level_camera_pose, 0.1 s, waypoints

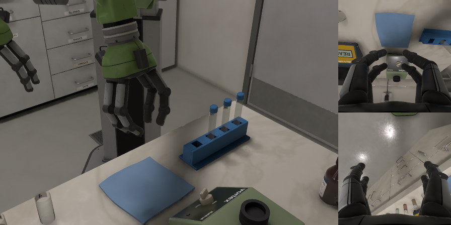R -374 380 716, 0 100 0, 100 0 -7, 126, tips 18 -74 147, 18 74 147, -18 74 147, -18 -74 147. L -40 366 541, 23 94 -24, 72 0 69, 33, tips 18 24 147, 18 -25 147, -18 -25 147, -18 25 147. Camera 1437, 1 54 84, 100 -2 0
R407595429500600500600500493126t500500500i500500500m500500500r500500500 L490591385523594476572500569033t500500500i500500500m500500500r500500500

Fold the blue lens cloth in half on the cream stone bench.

R407598429500600500600500493126 L490595385522595476572501569033
